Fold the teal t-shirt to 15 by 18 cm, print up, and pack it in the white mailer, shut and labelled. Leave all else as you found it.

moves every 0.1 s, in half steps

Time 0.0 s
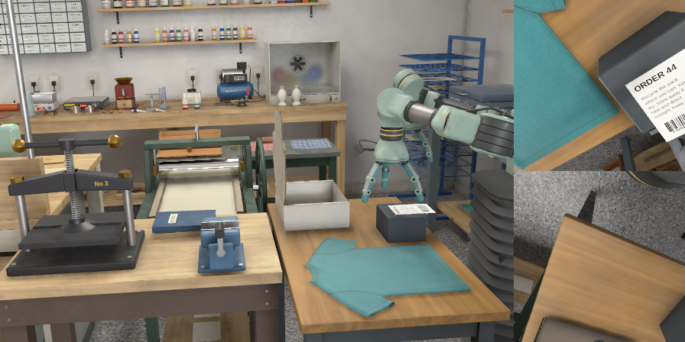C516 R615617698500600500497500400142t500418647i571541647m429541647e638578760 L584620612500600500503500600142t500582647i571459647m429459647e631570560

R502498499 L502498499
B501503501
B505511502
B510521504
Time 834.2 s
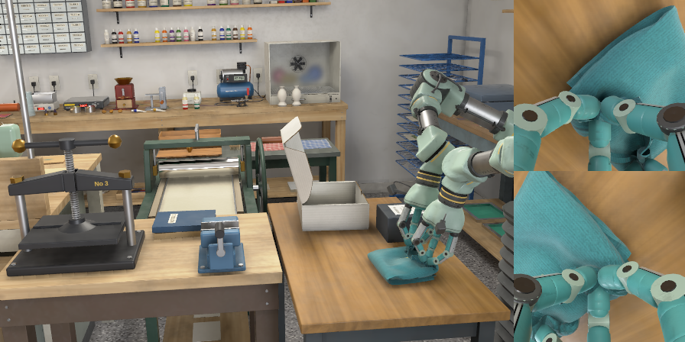C516 R593644584476596483591528530003t500489645i509502644m492504644e622556655 L595644558473596509404474488002t500510644i508497644m493496643e634563491

R468498497e494508487 L468498497 B486500500
R470498499 L470498499 B487500500
R474498497 L474498497 B488500500
R479496498 L477498499 B490500500
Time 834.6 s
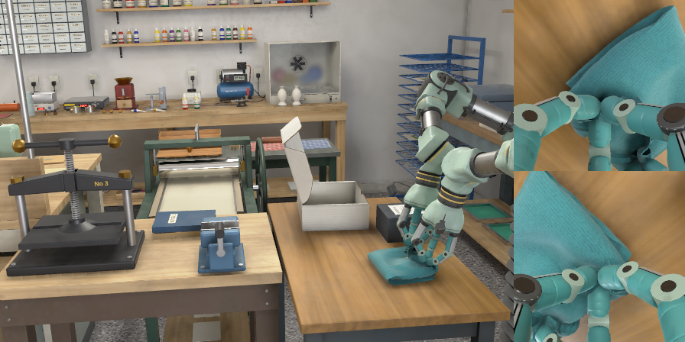C516 R593644584476596483591528530003t500489645i509502644m492504644e627557654 L595644559473596509404474488002t500510644i508497644m493496643e638565493

R481498499 L481498499 B491500500
R483498499 L483498499 B493500500
R487498500 L487498500 B494500500
R491496498 L489496499 B496500500
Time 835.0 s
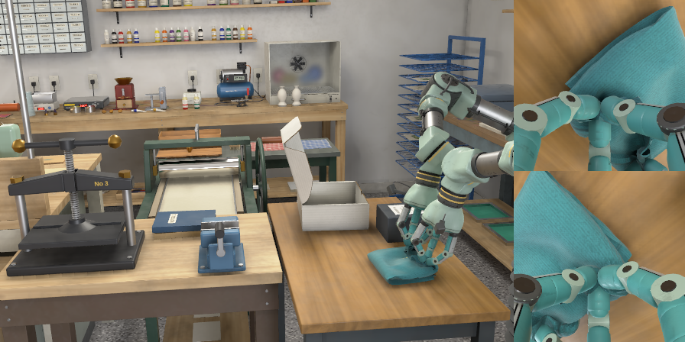C516 R592644584476596483591528530003t500489645i509502644m492504644e629558654 L595644558473596509404474488002t500510644i508497644m493496643e641565493

R494498500 B497500500
hold
hold
hold
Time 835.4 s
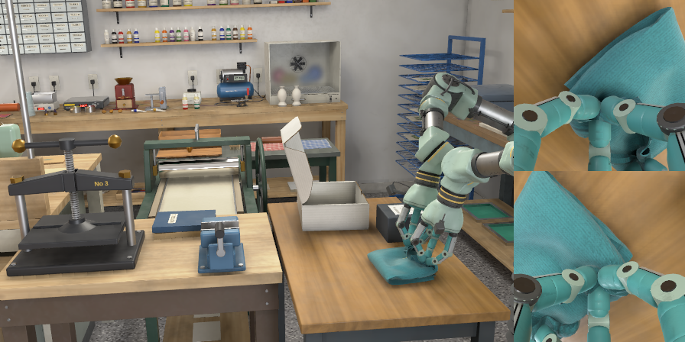C516 R592644584476596483591528529003t500489645i509502644m492504644e630559653 L595644558473596509404474488002t500510644i508497644m493496643e641566494

R500494500501500502500 L500494500501500502500
R500490500499500504500 L499490498499500504500
R496482499498500509500 L495482497500500508500
R493478498500502513500 L493478496500500513500
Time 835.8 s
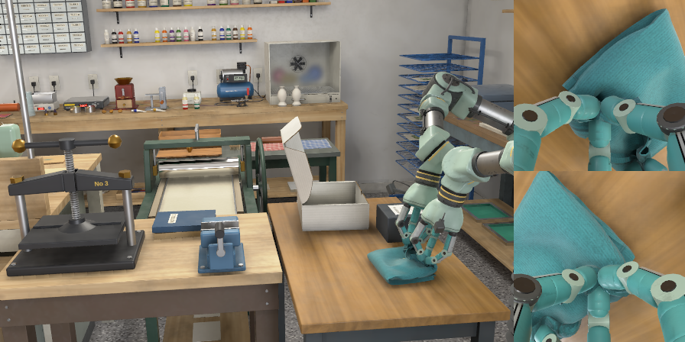C516 R591643584474595483591530529003t500489645i509502644m492504644e630558654 L594643558471595509405472488002t500510644i508497644m493496643e642565493

R487472500498502515500 L488472495501498516500
R485468498499502517500 L486470496499498519500
R483466499498502520500 L484468494499498519500
R482466497498502521500 L482468495500500521500
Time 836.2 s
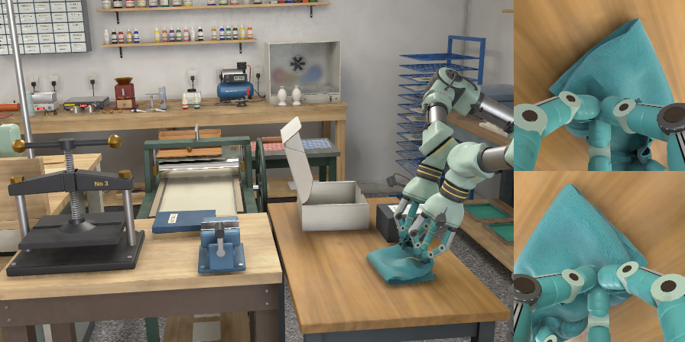C516 R588638583464592483588539528003t500489645i509502644m492504644e632554654 L591638557462592508408463487002t500510644i508497644m493496643e643562492

R482470497500502521500 L480468496500500521500
R480472498500502521500 L482472495499500519500
R480474498499500519500 L480474496499498519500
R479476498498500520500 L478476496499498519500
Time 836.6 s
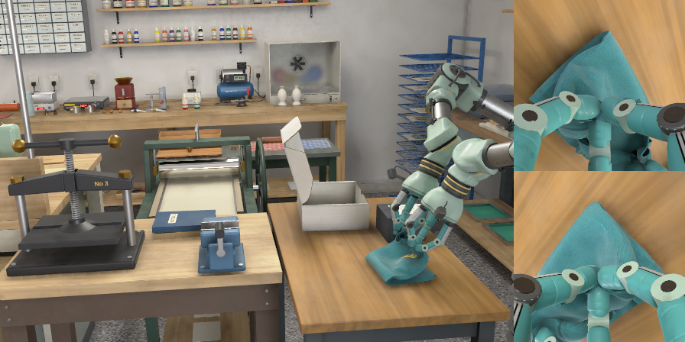C516 R584633583453587482582550527003t500489645i509502644m492504644e634552653 L587633556451587508413452487002t500510644i508497644m493496643e645560491

R476478497498500521500 L476478497500498521500
R472478498498502521500 L474478497500500521500
R472478496498502521500 L472478496501500523500
R470478497496502522500 L470478497501500523500
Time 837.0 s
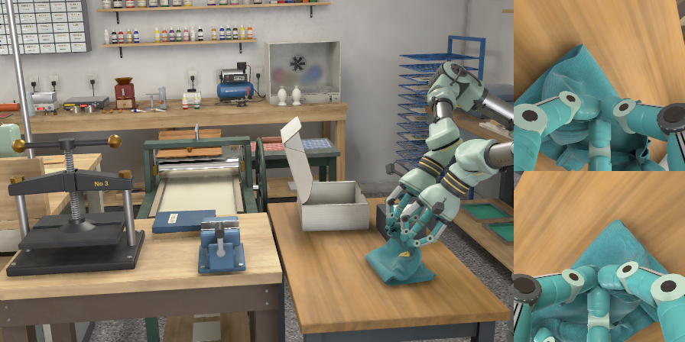C516 R579630582443580481576560526003t500489645i509502644m492504644e634551652 L582630556441580508420442487002t500510644i508497644m493496643e645560491

R470480497496502522500 L470480497500498521500
R472482496498502521500e497502490 L472482496500498521500
R474484497498502520500e497502489 L474484497499498519500
R478484496499500517500 L479486498499498517500
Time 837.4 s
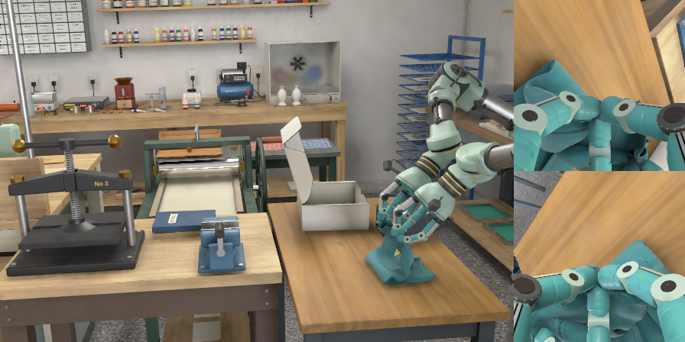C516 R574627581433572481568569524003t500489645i509502644m492504644e634551651 L576627555431572507427433486002t500510644i508497644m493496643e645560491

R485488498498500513500 L485490498500500513500
R489492499 L489492499498500509500
hold
R498496501
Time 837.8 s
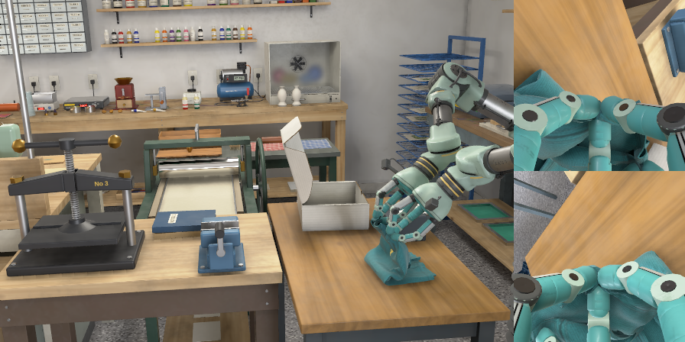C516 R571625581430568480564573523003t500489645i509502644m492504644e633551651 L573625554427568506432428486002t500510644i508497644m493496643e645561491

hold
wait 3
R500494500 L498494501
R496490501501500502500 L496490499e499496504
R489482499 L489482499501500502500
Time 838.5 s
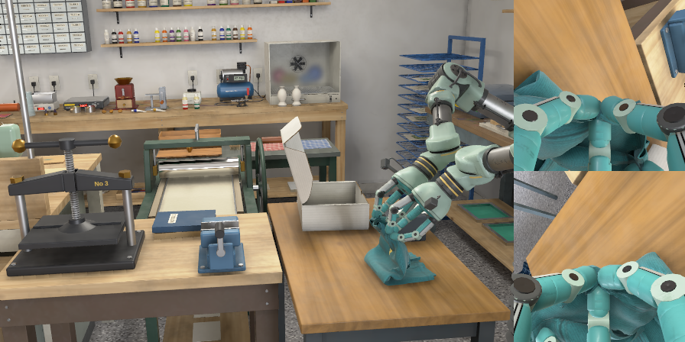C516 R570625581429568480564573523003t500489645i509502644m492504644e633551651 L573625554427568506432428486002t500510644i508497644m493496643e645560491

R485476498501502504500 L485476498
R480474498499502504500 L480474498501500504500
R479474498 L476474497
R476478497499500504500 L476478497501500504500
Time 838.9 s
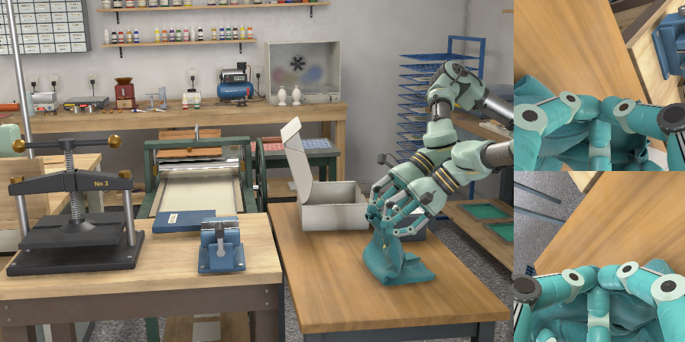C516 R567621580428566481563575523003t500489645i509502644m492504644e634550650 L569621554426567506433427486002t500510644i508497644m493496643e645559492

R476482497 L474482497
R474490497 L474490497
R472494498 L472496496
R470498497 L469498495
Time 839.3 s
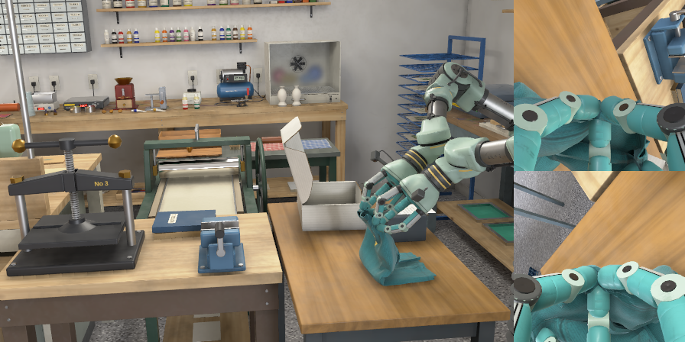C516 R562619580427566480562575523003t500489645i509502644m492504644e633551649 L564619553425566507433427486002t500510644i508497644m493496643e645560492

R467500495 L467498495
R467500495 L467498495
R470500497e488516483 L472500496
R477498499 L478500496
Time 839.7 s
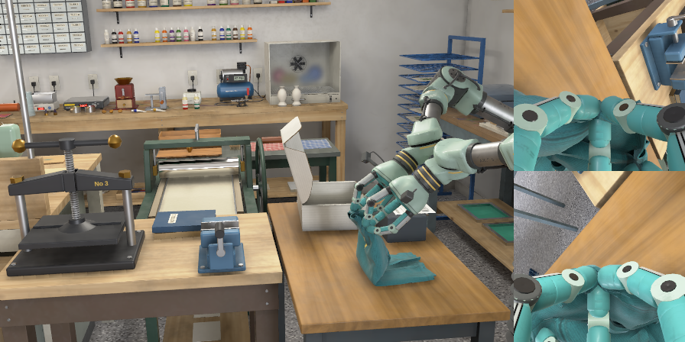C516 R556620579427566480562575523003t500489645i509502644m492504644e631554647 L558620552426566507433427486002t500510644i508497644m493496643e643562493

R485498498 L485498498
R493498498 L492496500
hold
hold
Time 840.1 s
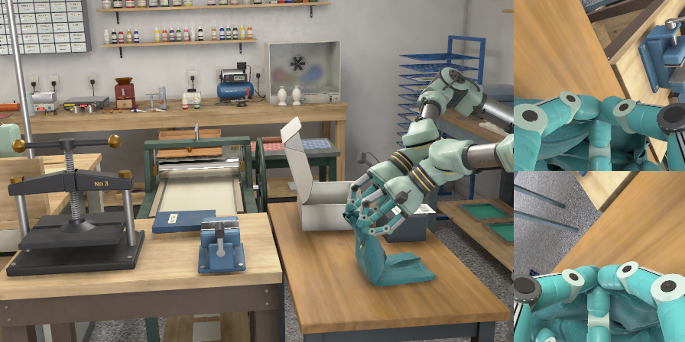C516 R553620578427566480562575523003t500489645i509502644m492504644e631554646 L556620552425566507434427486002t500510644i508497644m493496643e642563494

hold
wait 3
R505498503 L506498500
R509500503 L511500501e499498504
R516502504 L517504501
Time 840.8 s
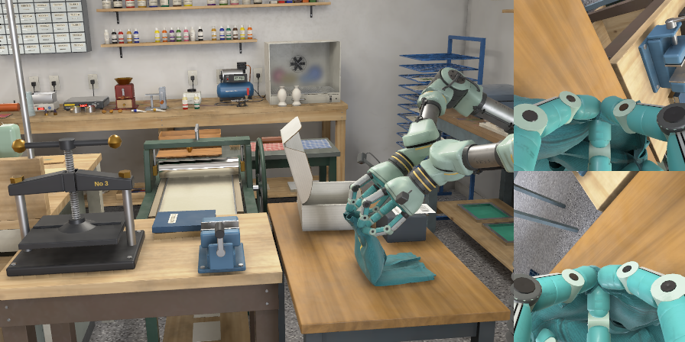C516 R554620578427565480562575523003t500489645i509502644m492504644e631554646 L557620552425566507434427486002t500510644i508497644m493496643e642563494

R522506504 L521506502499498502500
R528508504 L528510502
R533510505 L530510503
R535512504 L535512504
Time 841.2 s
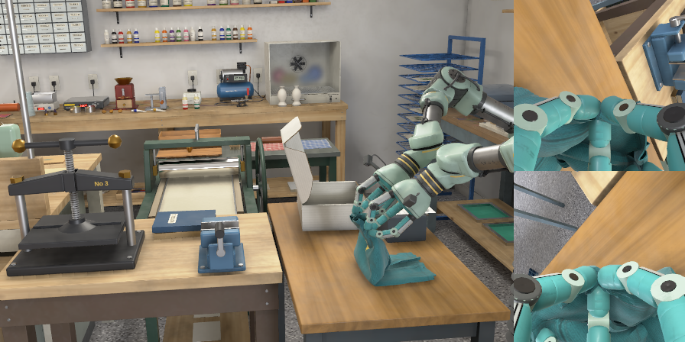C516 R558622579427565480561576523003t500489645i509502644m492504644e631554647 L561622553425566506434426485002t500510644i508497644m493496643e643562493

R535514506501500502500 L537514505
R535514506 L537514504499500502500
R535514504 L535514504
R533514505e499502502 L533514505
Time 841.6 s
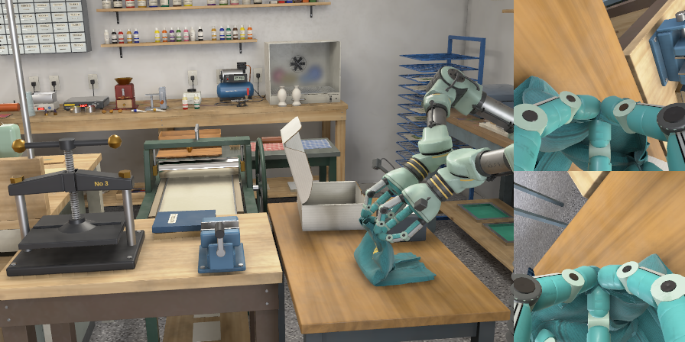C516 R564625580426565480561576523003t500489645i509502644m492504644e632554649 L567625553424565505435425486002t500510644i508497644m493496643e644562492

R530514503e499502502 L533514505
R531514505e499504502 L535516504
R531516505499500502500e497506503 L535516504
R531516505 L535518504501500502500
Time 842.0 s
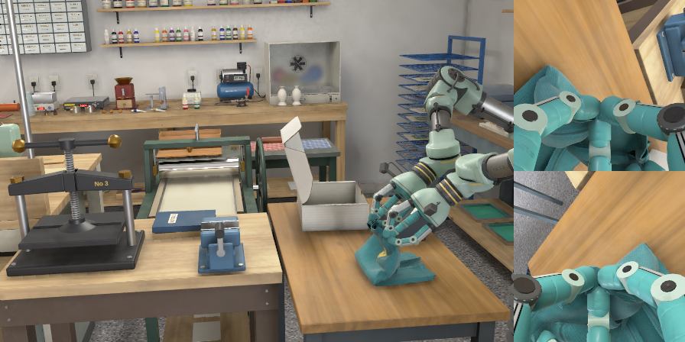C516 R569628581426564480560576523003t500489645i509502644m492504644e632554650 L572628554424565505435425486002t500510644i508497644m493496643e644563492

R531518505 L535516506
R531518505 L535518504
R531518505 L533518505e496504507
R528518504 L530518503
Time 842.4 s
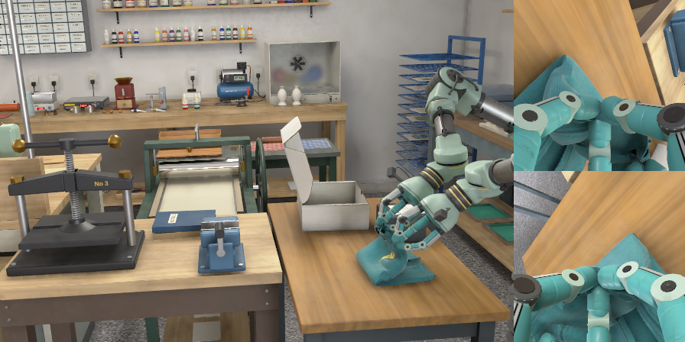C516 R574631581426564480560577522003t500489645i509502644m492504644e631554651 L578632555423564506436425486002t500510644i508497644m493496643e643563491

R526518505 L529518506
R524520503 L528518504
R522520504501500502500 L526520505
R524524503 L525522505
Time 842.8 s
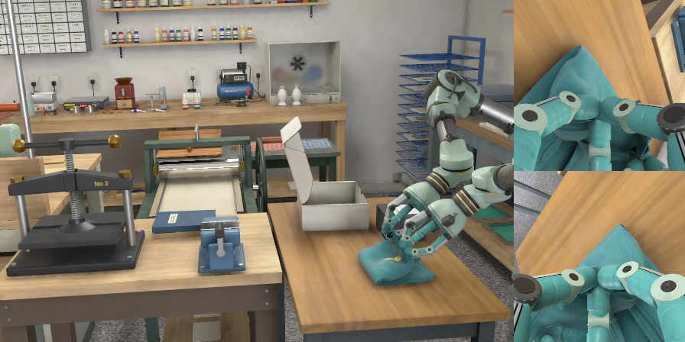C516 R578635582425564480560577522003t500489645i509502644m492504644e630556651 L582635556423564506436425486002t500510644i508497644m493496643e643564492

R524524503 L522524504
R524524503e492514494 L522526504
R522524504e492514494 L522524504
R520522504e492514494 L520522504
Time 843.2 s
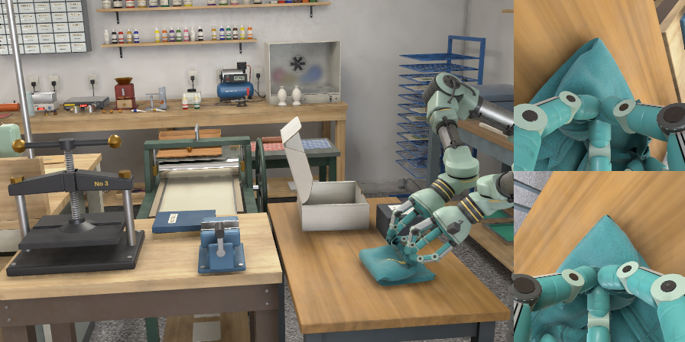C516 R581640583425563480559577523003t500489645i509502644m492504644e629558650 L585640556423564506436425486002t500510644i508497644m493496643e641567493

R518520503e491514497 L518520503
R513514502e493512498 L513514502
R509510502e495510497 L509510502
hold
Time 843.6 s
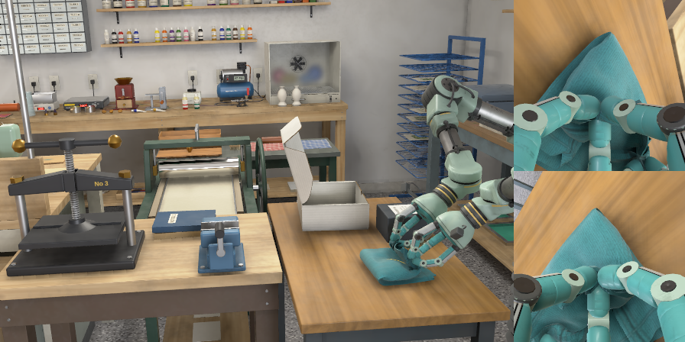C516 R583642583425563480559577523003t500489645i509502644m492504644e628560649 L587643557423564506436425486002t500510644i508497644m493496643e640568494

R504500501
hold
hold
hold
R502498501 L504498499e499496504
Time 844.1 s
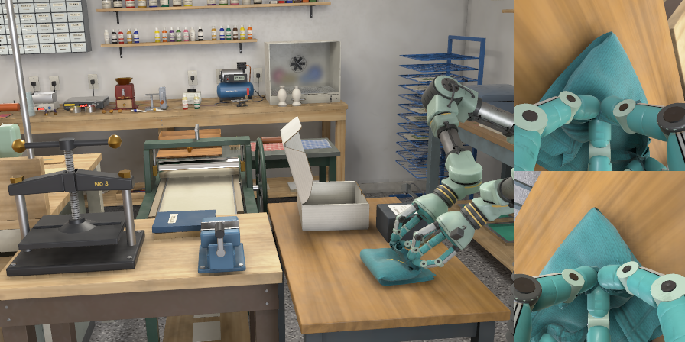C516 R583643583425563480559577523003t500489645i509502644m492504644e628560649 L587643557423564506436425486002t500510644i508497644m493496643e640569494

Rt500503498i494499497m505498497 Lt500488493i483508488m515508490e500494506
R505498503t500495501i503504501m496503501 L508496500499500502500t500501499i498500498m500500499
R507498504t500490502i509508503m489507503 L508496500t500511502i509493502m490494503e500488508
R510496505t500490502i510508503m489507503 L510496499t500512503i511492503m488493504e503480510
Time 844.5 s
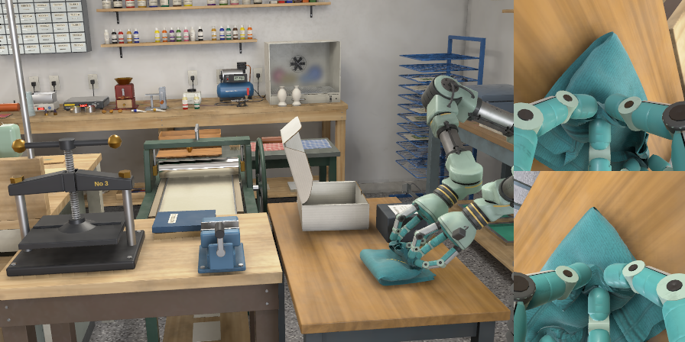C516 R584643584425563480560577523017t500482646i514508646m486508646e628560649 L588643556423564505436424486014t500517645i512493644m488493644e640567495

R510496505t500495501i507505502m493504502 L510496499i510493503m489493504e504478513
R514496506499500498500t500495500i506504500m494504500 L515496500t500506501i508495502m492495502e503482511
R519496507i504502500 L518496499499500498500i504498500m496497500
R523494506 L524494497501500498500i502499500m498499500
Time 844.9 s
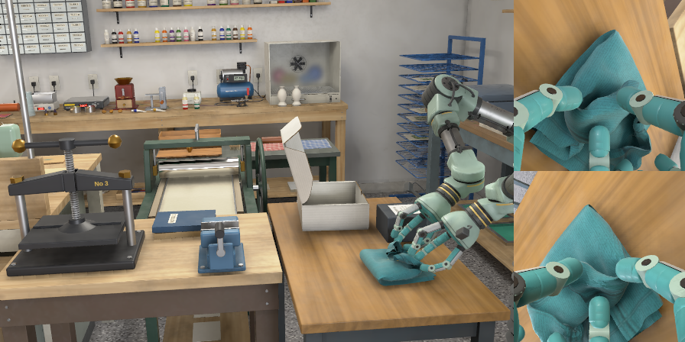C516 R586643585426564480560577522032t500476646i521512647m479512646e629559650 L590642556423564505436424486033t500525647i521488646m479488647e641563497

R527492506501500498500 L529494498501500496500
R531492505501500496500 L532492496501500496500
R533490507500500494500 L535490498500502494500
R536490508500500494500 L535490498500502494500
